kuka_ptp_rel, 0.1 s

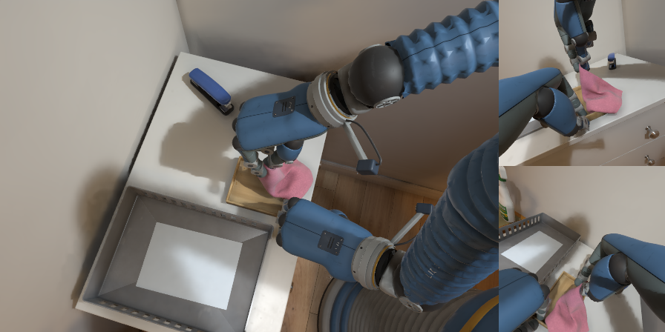R joints 107 -6 56 76 -72 -24 27, 650 282 132, -11 9 -99, 60 80 0, 0, tips 14 66 196, 35 78 199, 11 72 101, -19 69 90. L joints 119 -11 12 136 40 68 27, 539 251 31, 32 -4 -95, -72 -66 -21, 0, tips 28 -61 198, 30 -88 200, 11 -72 102, -19 -69 90. Torso joints 305. Camera 469 417 817, 27 -15 -95, -49 -87 0

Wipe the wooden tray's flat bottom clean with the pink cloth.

R: PTP_REL {A1 1.63, A2 1.12, A3 0.61, A4 0.77, A5 0.99, A6 -1.11, A7 -1.01}
